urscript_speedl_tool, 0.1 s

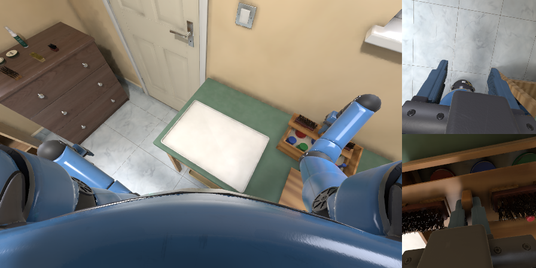R 615 687 363, -1 100 0, 80 1 -61, 13. L -551 700 223, -25 95 17, 57 0 82, 66. Base. Camera 817, 0 89 46, 100 0 0

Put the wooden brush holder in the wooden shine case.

speedl(in_tool([0.009, 0.093, -0.001, 0.00, 0.00, 0.00]), a=5) # right
rq_move(255) # right
speedl(in_tool([0.000, 0.000, 0.000, 0.00, 0.00, 0.00]), a=5) # left
rq_move(77) # left
set_base([0.000, 0.000, 0.00])
